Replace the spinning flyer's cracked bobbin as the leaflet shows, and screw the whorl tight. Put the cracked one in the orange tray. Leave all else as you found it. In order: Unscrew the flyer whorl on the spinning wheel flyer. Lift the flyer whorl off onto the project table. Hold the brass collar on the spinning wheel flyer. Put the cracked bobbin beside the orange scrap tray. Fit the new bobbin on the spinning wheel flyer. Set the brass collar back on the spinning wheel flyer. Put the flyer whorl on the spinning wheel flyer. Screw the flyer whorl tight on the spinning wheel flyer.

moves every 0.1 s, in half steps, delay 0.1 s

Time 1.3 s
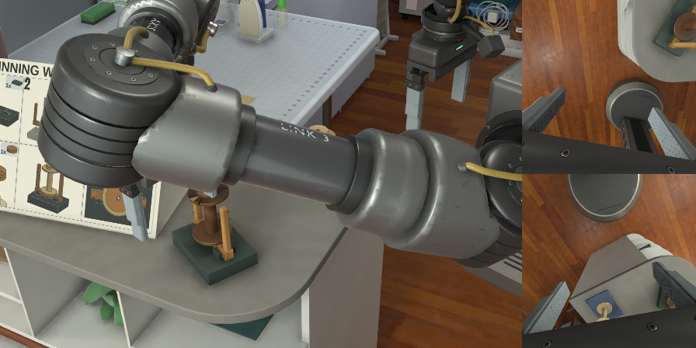C536 R561648479500600500430500429110e583574536 L466655433500600500570500571110e465579372

hold
L501500503500502500500
L502500505500506500500e504490506
L502502512500514500500e506482511
L501504518500522500500e510476517
L501506522500528500500e509476524
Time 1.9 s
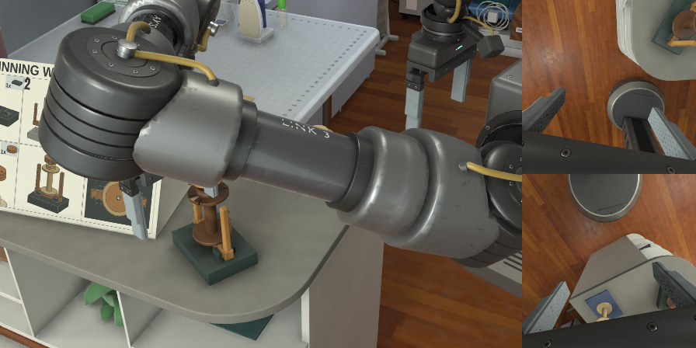C536 R561648479500600500430500429110e583574536 L466655434500600500574500568110e466577374

L501506527500534500500e509480530
L502506531500538500500e503488532
L502508531500540500500e501494533
L502508531500540500500
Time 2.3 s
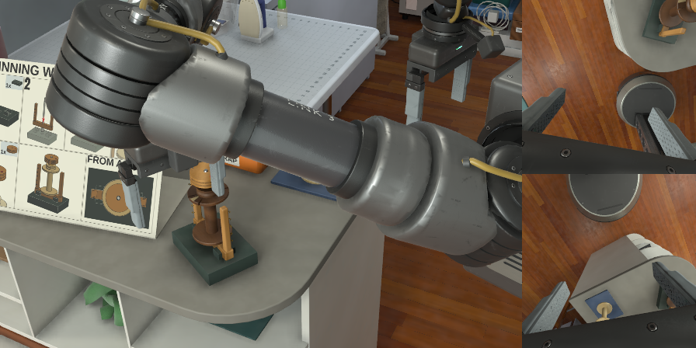C536 R561648479500600500430500429110e583574536 L467656439500600500587500550110e468573379

L502510529500540500500
L504508530502540501500
L503508532502540501500
L503508532500540500500
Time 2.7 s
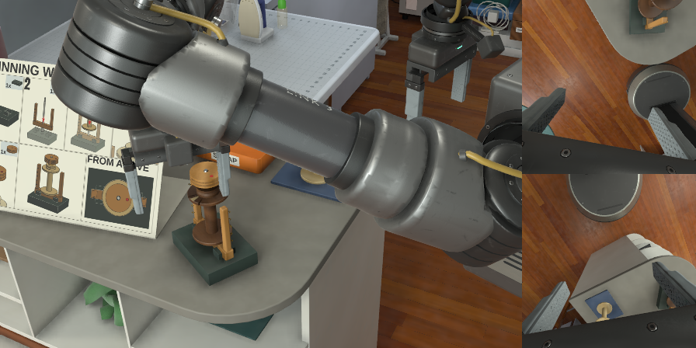C536 R561648479500600500430500429110e583574536 L467658445500600500597500524110e467573386

L502508529500538500500
L502508529500538500500
L502508529500540500500e506494531
L503508532500540500500
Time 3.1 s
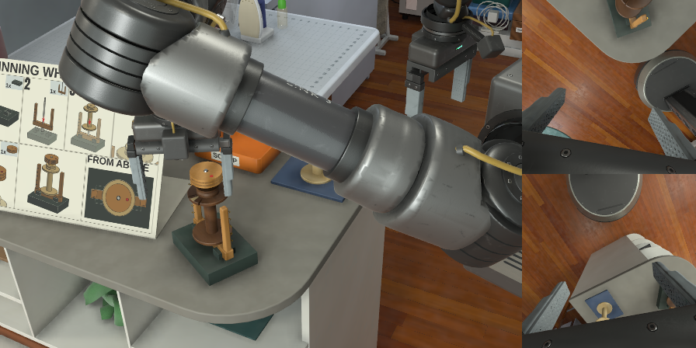C536 R561648479500600500430500429110e583574536 L468660452500600500600500493110e468573394

L503506532502540501500
L502508531502538501500
L502508531500538500500
L502508529500538500500
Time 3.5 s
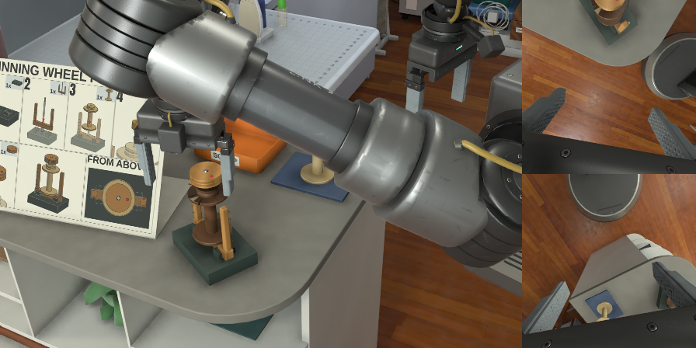C536 R561648479500600500430500429110e583574536 L468661458500600500595500469110e469573398

L504508530500540500500
L503506532500540500500
L503508532500540500500
L502508531502538501500
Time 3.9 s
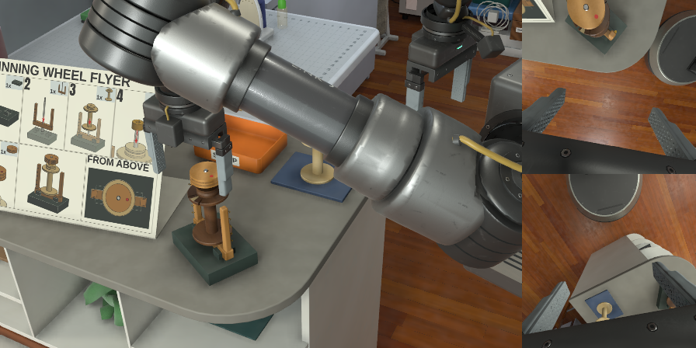C536 R561648479500600500430500429110e583574536 L469663464501600500583499444110e470573405

L502508529502538501500
L502508531500540500500
L503508532500540500500
L503508532500540500500
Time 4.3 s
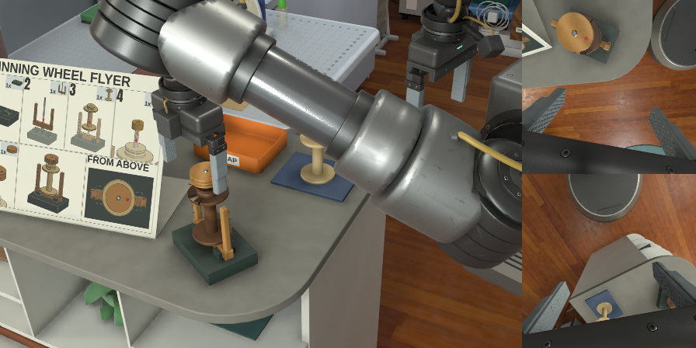C536 R561648479500600500430500429110e583574536 L469665471500600500562499422110e472574413

L502508531500538500500
L502508529500538500500
L502508529502540501500e506514527
L502506529502540501500e504516526
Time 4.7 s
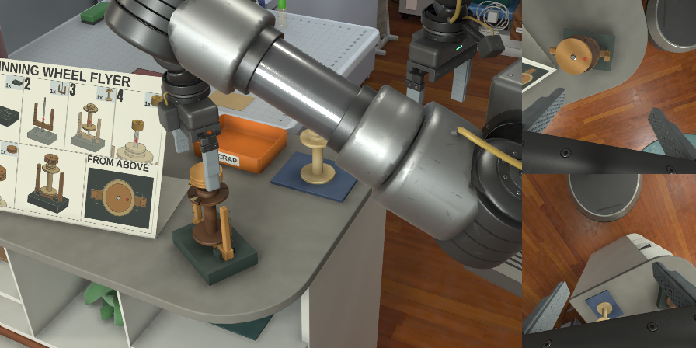C536 R561648479500600500430500429110e583574536 L470666476501600499542499409110e474574418

L504506530500540500500
L503506532500538500500
L503510532500538500500
L501508533502538501500
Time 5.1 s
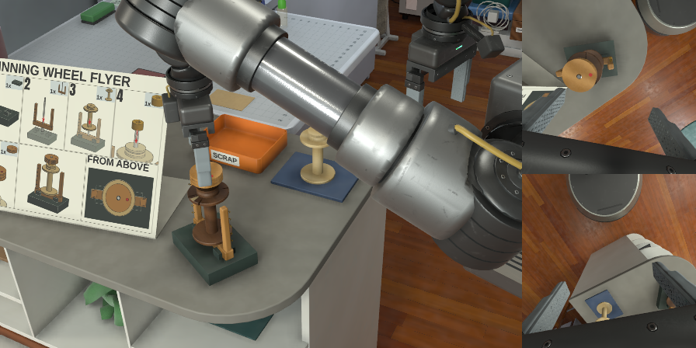C536 R561648479500600500430500429110e583574536 L470668483501600500512500401110e477577425

L502508531502540501500
L502508531500540500500e511514529
L502510529499540502500e509522530
L502508529500536500500e508520527
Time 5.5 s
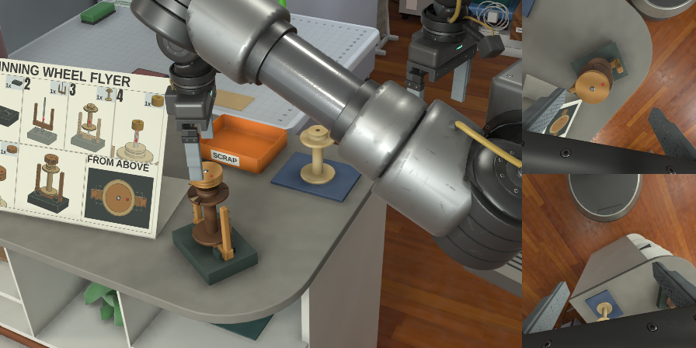C536 R561648479500600500430500429110e583574536 L471669489500600500488500401110e479578430

L502506525500532500500
L503504519500524500500
L501502513502516501500
L501500507502508501500
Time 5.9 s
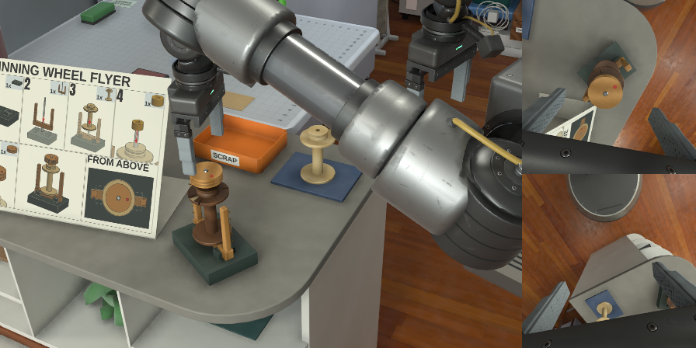C536 R561648479500600500430500429110e583574536 L471671494500600499466499406110e481581435

L499500502500504500500
L500500500
hold
hold
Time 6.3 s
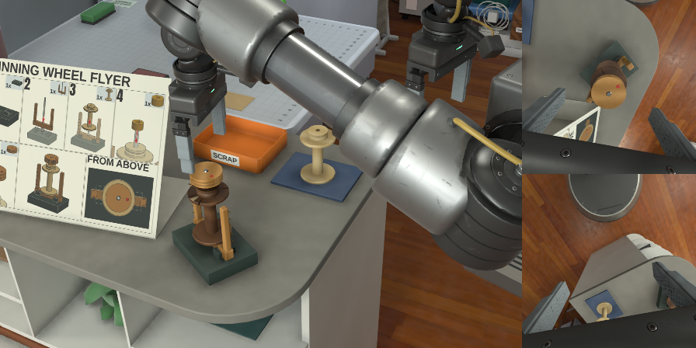C536 R561648479500600500430500429110e583574536 L471671494500600500462500408110e481581436

L500500500500504500464
L500502500500510500500
L500502500500518500500e498506499
L500504500500524500500
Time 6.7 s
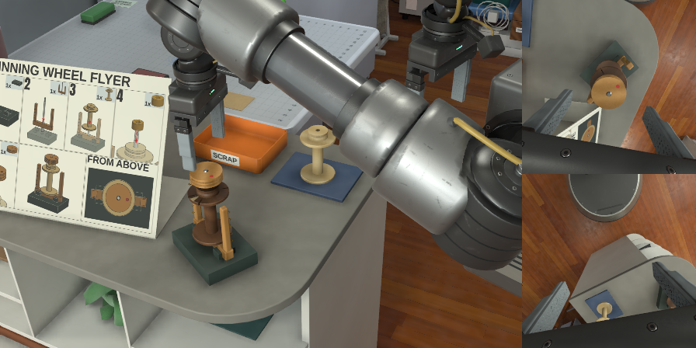C536 R561648479500600500430500429110e583574536 L471671495500600500456500410079e481581436

L500506500500532500500
L500506500500538500500
L500506500500540500500
L500504500502542501500e494508499
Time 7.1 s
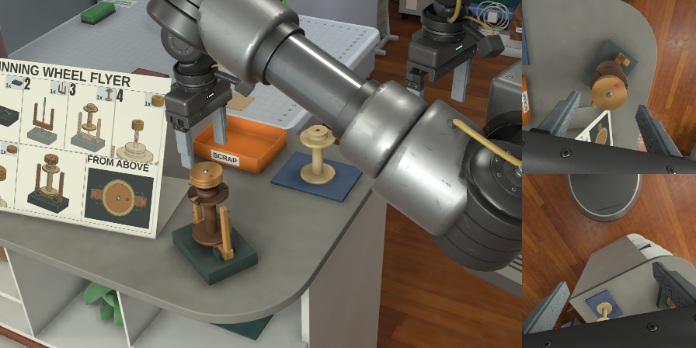C536 R561648479500600500430500429110e583574536 L471672495500600500438500421074e482581436

L500506500502542501500
L501506498500542500500
L501508498500540500500
L500506500500540500500e496510500
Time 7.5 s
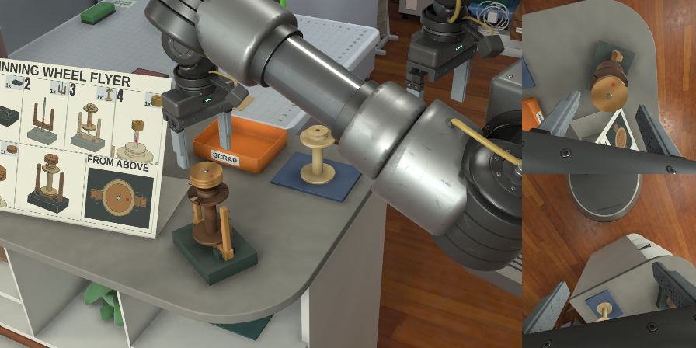C536 R561648479500600500430500429110e583574536 L471674494500600500418500442074e481582436

L500506500500540500500
L500508500500540500500e496510500
L500506500500542500500
L500506500500540500500
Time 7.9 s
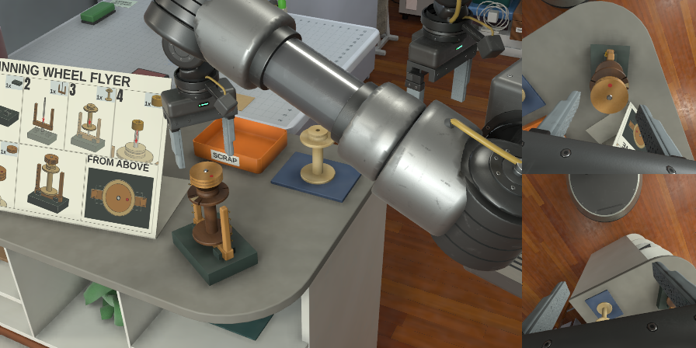C536 R561648479500600500430500429110e583574536 L471675494500600500405500467074e480583436

L500506500500540500500e497508501
L500506500500540500500
L498506499500540500500
L500506500500540500500
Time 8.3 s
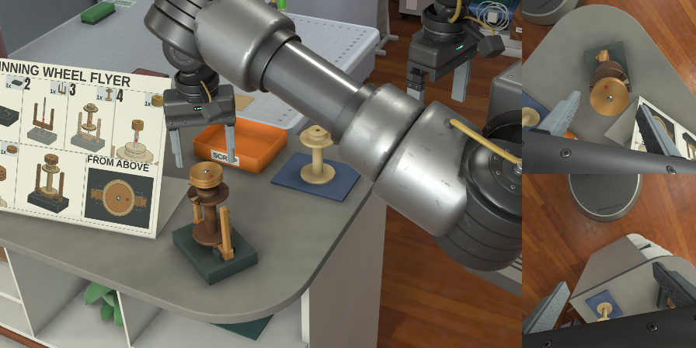C536 R561648479500600500430500429110e583574536 L471676494500600500400500495074e480585436

L500506500500542500500e496510500
L502506501500542500500
L500506500500540500500
L500508500500540500500
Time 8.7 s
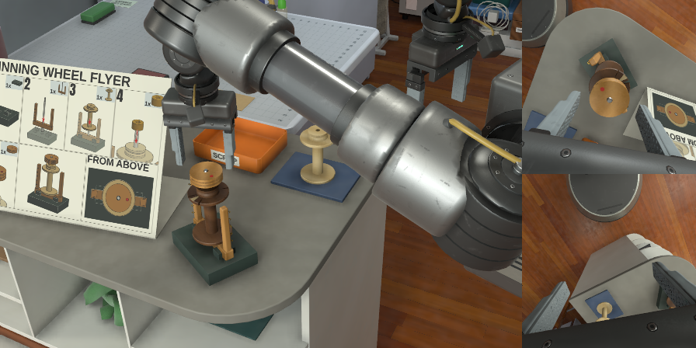C536 R561648479500600500430500429110e583574536 L470678494500600500403500524074e480585437

L500506500500540500500e495510498
L500506500500540500500
L498506499500540500500
L498506499500542500500
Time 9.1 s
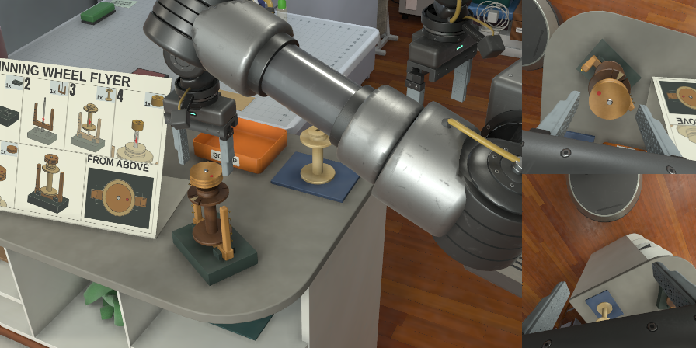C536 R561648479500600500430500429110e583574536 L470679495500600500413500550074e479587437

L501506498500542500500e498504499
L500506500500540500500e495512498
L500506500500540500500
L500506500500540500500
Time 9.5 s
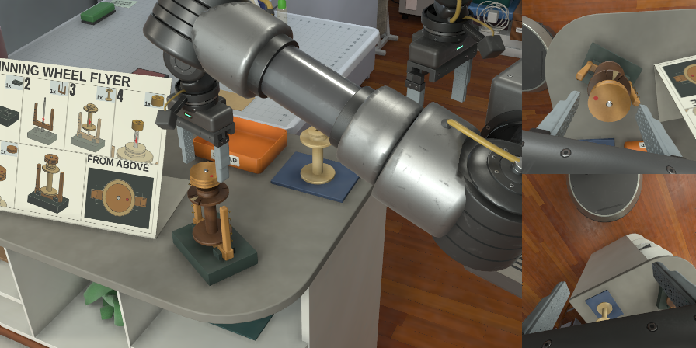C536 R561648479500600500430500429110e583574536 L470680495500600500431500572074e479587437

L500506500500542500500e500502500
L500506500500540500500e495512498
L500506500500540500500
L501508498500540500500
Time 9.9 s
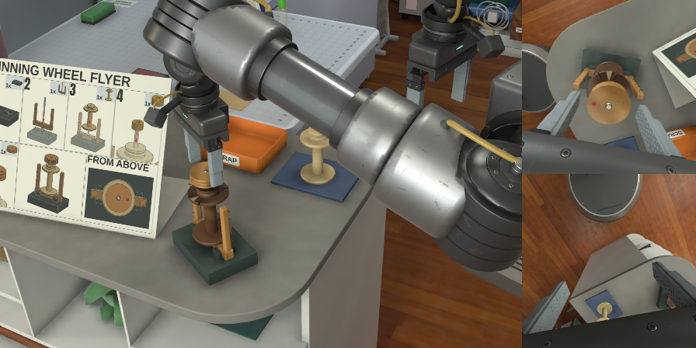C536 R561648479500600500430500429110e583574536 L470682495500600500457500590074e479589437

L500508500500542500500
L500506500500540500500
L500506500500540500500
L500506500500540500500
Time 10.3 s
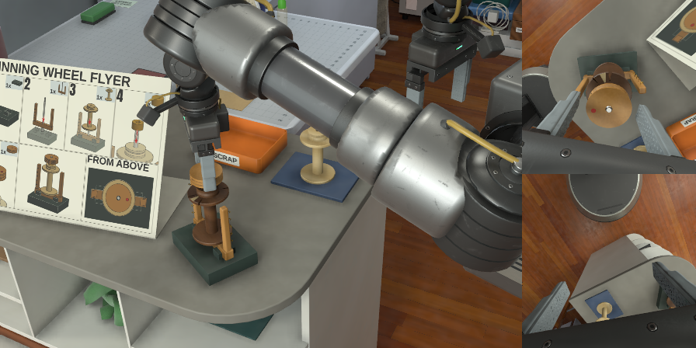C536 R561648479500600500430500429110e583574536 L470683495500600500481500598074e479588437

L500506500500536500500
L500504500500530500500
L500502500500522500500
L500502500500514500500
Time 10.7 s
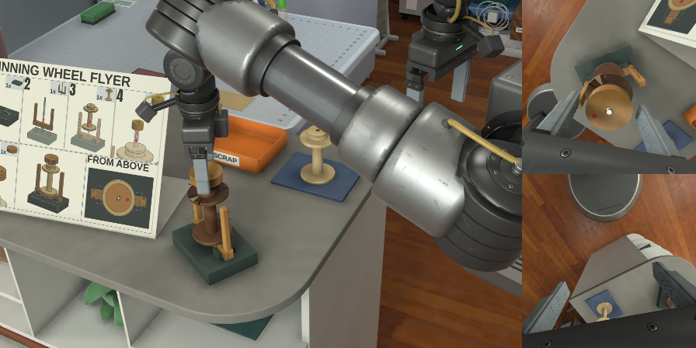C536 R561648479500600500430500429110e583574536 L470684495500600500505500600074e480587438

hold
L500500500500502500500
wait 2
L500500500500500500460
L503500499500500500460
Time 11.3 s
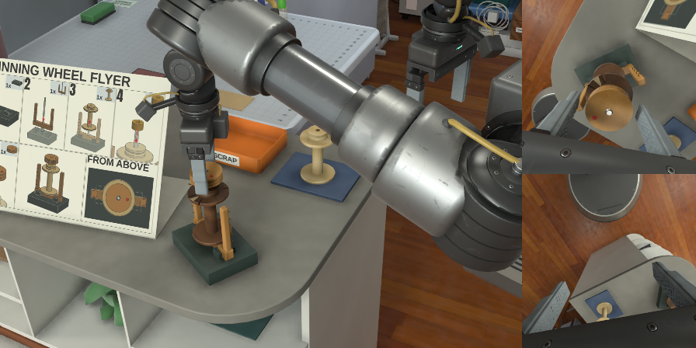C536 R561648479500600500430500429110e583574536 L470684495500600500510500600074e481587438

L503500499500500500460
L502500501500500500460
L500500500500500500490
L500500500500500500490
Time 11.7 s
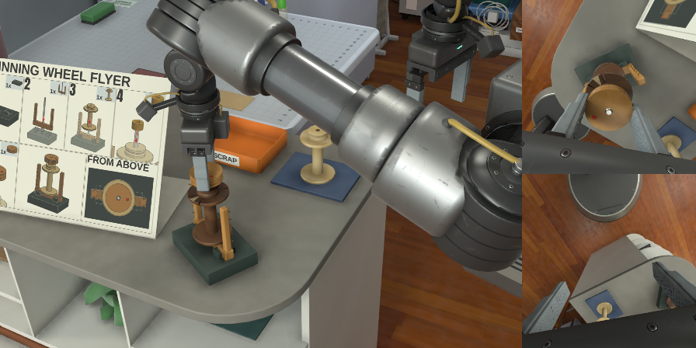C536 R561648479500600500430500429110e583574536 L470685495500600500510500600054e481587438

L500500500500500500490
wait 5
L500500500500494500500
L500500500500488500500
L500500500500486500500
L500498500500484500500
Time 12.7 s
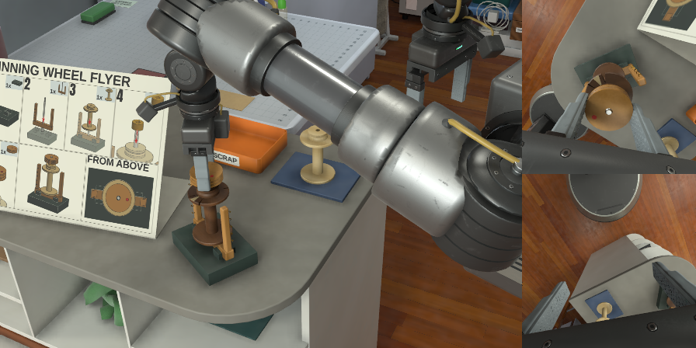C536 R561648479500600500430500429110e583574536 L470685495500600500506500600054e481587438

L500498500500484500500
L500498500500484500500
L500498500500484500500
L500498500500484500500
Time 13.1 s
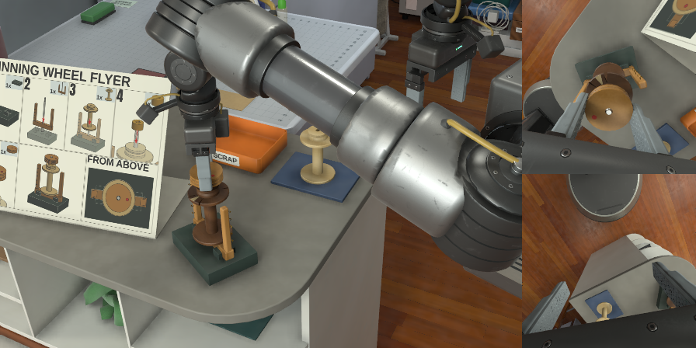C536 R561648479500600500430500429110e583574536 L470685495500600500496500600054e480588438

L500498500500482500500
L500498500500484500500
hold
hold
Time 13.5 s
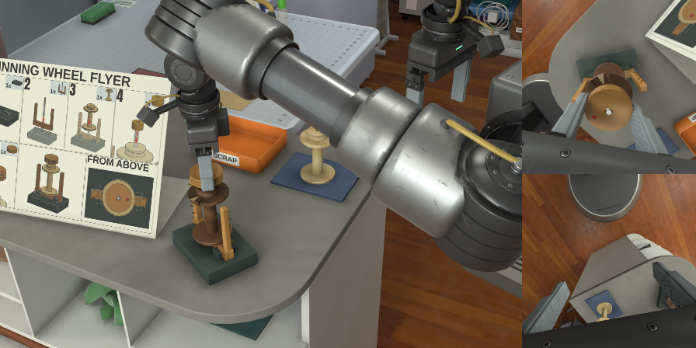C536 R561648479500600500430500429110e583574536 L470685495500600500486500599054e480589438

hold
L500498500500498500500
L500498500500496500500
L500500500502488501500
L500500500502478501500
L500500500500464500500
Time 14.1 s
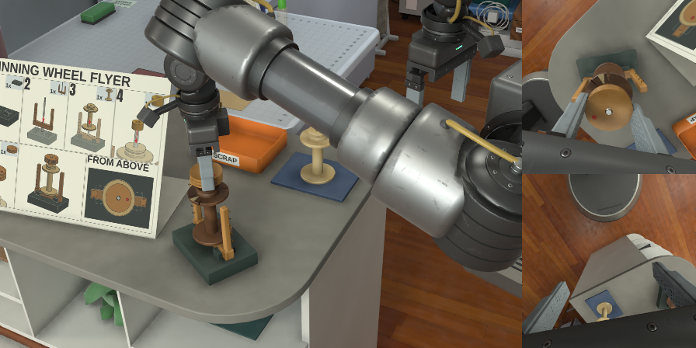C536 R561648479500600500430500429110e583574536 L470685495500600500483500599054e479589438

L500500500500450500500
L500498500500434500500
L500498500500422500500
L500500500500418500500
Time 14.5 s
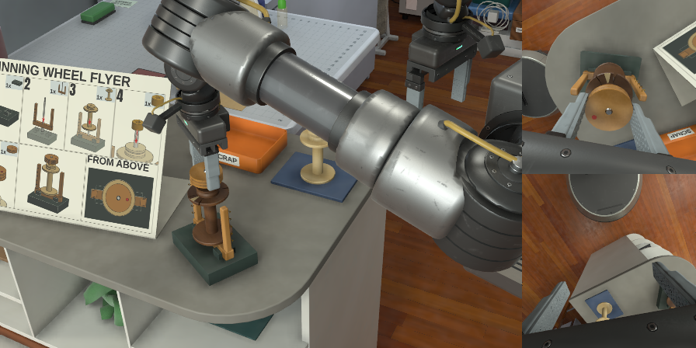C536 R561648479500600500430500429110e583574536 L470684495500600500452500588054e478591437

L500498500500416500500
L500498500500416500500
L502498501499416502500
L500498500499416502500
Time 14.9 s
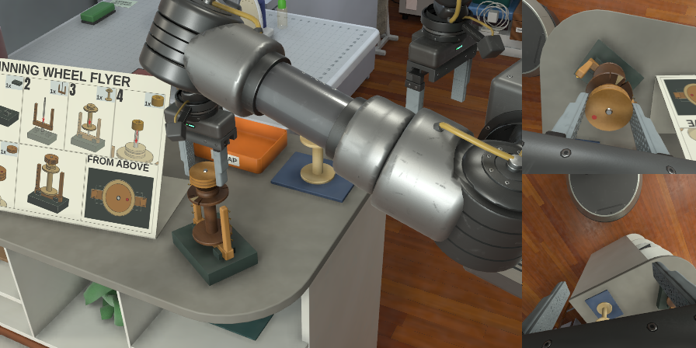C536 R561648479500600500430500429110e583574536 L470684494501600500412500547054e477595437

L500500500500416500500e498504499
L500500500502416501500
L500500500499416502500e501496498
L500498500500416500500e502494501
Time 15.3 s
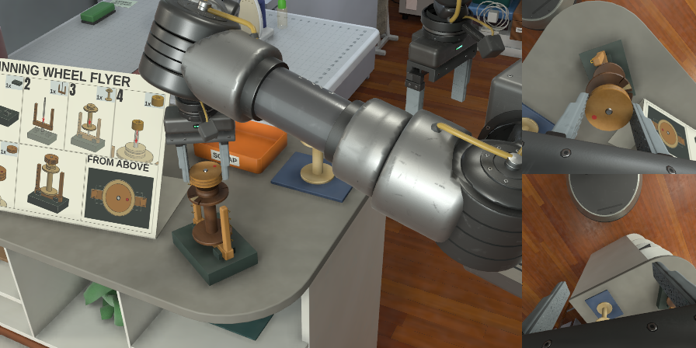C536 R561648479500600500430500429110e583574536 L470684495500600500400500491054e476597436

L500498500500416500500e502494501
L500498500499416502500e502498501
L500498500499416502500
L498498499500416500500e502494501
